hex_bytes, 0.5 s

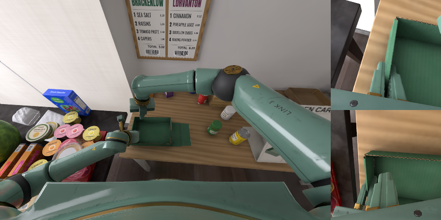R -124 491 309, -18 98 -6, 95 19 23, 0. L -178 564 255, 0 82 57, 100 3 -4, 6. Base. Head 0 54. Camera 589, 0 81 58, 100 0 0

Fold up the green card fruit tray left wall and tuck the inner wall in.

87A62390274277CB92FFD7F78117F8800800800F26800800800800800
